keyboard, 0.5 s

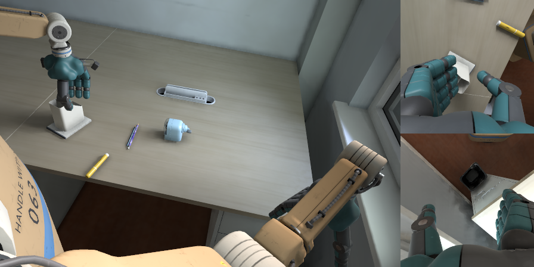R 367 674 398, 0 100 0, -57 0 82, 156, tips 0 -96 181, 43 93 184, 14 93 184, -14 93 184, -43 93 184. L -399 690 897, -1 100 0, 2 0 -100, 49, tips 0 39 180, 43 -36 184, 14 -36 184, -14 -36 184, -43 -36 184. Camera 1616, 8 67 74, 99 -11 0

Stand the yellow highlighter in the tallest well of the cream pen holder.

L> d32 f5 s32 q16
